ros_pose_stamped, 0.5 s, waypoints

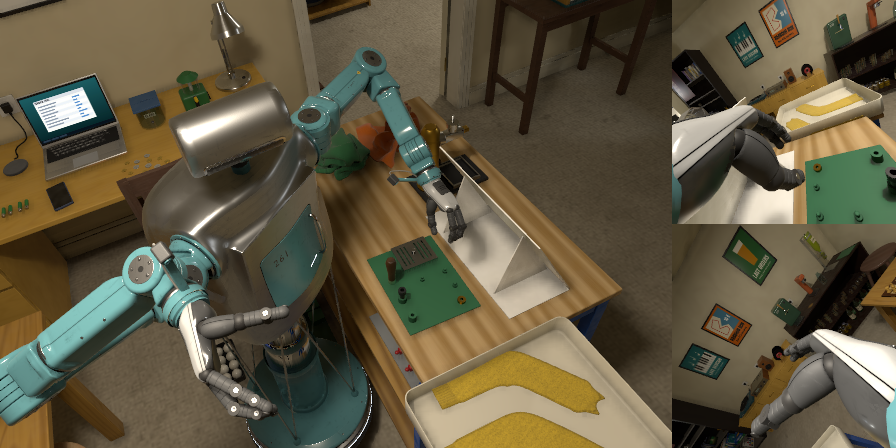R 408 -357 642, 93 37 0, 35 -89 -29, 96, tips 15 -12 123, 21 106 124, 4 106 125. L 376 294 185, 19 -34 -92, -92 26 -29, 45, tips 15 -17 124, 24 -77 126, 6 -76 125. Base. Camera 695 -556 1223, -42 54 -73, 85 51 -11
right_pose: {position: {x: 0.4082, y: -0.3574, z: 0.6417}, orientation: {x: -0.706, y: -0.029, z: -0.668, w: 0.234}}
right_gripper: {position: 0.0960}
right_thumb: {thumb_x: 0.0150, thumb_y: -0.0119, thumb_z: 0.1231}
right_index: {index_x: 0.0212, index_y: 0.1056, index_z: 0.1243}
right_middle: {middle_x: 0.0040, middle_y: 0.1062, middle_z: 0.1253}
left_pose: {position: {x: 0.3760, y: 0.2937, z: 0.1850}, orientation: {x: 0.574, y: -0.794, z: 0.199, w: 0.024}}
left_gripper: {position: 0.0448}
left_thumb: {thumb_x: 0.0151, thumb_y: -0.0168, thumb_z: 0.1242}
left_index: {index_x: 0.0237, index_y: -0.0766, index_z: 0.1256}
left_middle: {middle_x: 0.0062, middle_y: -0.0764, middle_z: 0.1251}
base: {forward: 0.0000, left: 0.0000, turn_left: 0.000}

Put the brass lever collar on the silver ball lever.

right_pose: {position: {x: 0.4083, y: -0.3574, z: 0.6414}, orientation: {x: -0.706, y: -0.029, z: -0.668, w: 0.234}}
left_pose: {position: {x: 0.4192, y: 0.2651, z: 0.1267}, orientation: {x: 0.811, y: -0.570, z: 0.114, w: 0.071}}
left_gripper: {position: 0.0446}
left_thumb: {thumb_x: 0.0152, thumb_y: -0.0164, thumb_z: 0.1242}
left_index: {index_x: 0.0237, index_y: -0.0765, index_z: 0.1256}
left_middle: {middle_x: 0.0067, middle_y: -0.0762, middle_z: 0.1251}
base: {forward: -0.0001, left: -0.0001, turn_left: 0.000}
